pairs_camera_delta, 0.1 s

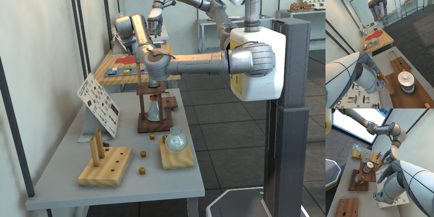R -30 -424 1874, 8 93 35, -43 35 -83, 18, tips 15 27 134, 17 75 135, 7 47 80, -11 44 71. L -133 -253 1707, 24 88 40, 13 38 -92, 6, tips 16 -35 133, 17 -65 135, 7 -49 67, -11 -46 60. Base. Camera 727, -7 -93 -35

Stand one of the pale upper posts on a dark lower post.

R: thumb thumb_x=+0 thumb_y=+0 thumb_z=+1 index index_x=+0 index_y=+0 index_z=+0 middle middle_x=+0 middle_y=+0 middle_z=+0 ring ring_x=+0 ring_y=-1 ring_z=-1 | L: position x=+1 y=+8 z=+2 rotation rx=+0.2 ry=-1.5 rz=-0.2 grip=-6 thumb thumb_x=+3 thumb_y=-26 thumb_z=-10 index index_x=+5 index_y=+25 index_z=-11 middle middle_x=+0 middle_y=+1 middle_z=+1 ring ring_x=+0 ring_y=+0 ring_z=+0 | base forward=+0 left=+0 turn_left=+0.0
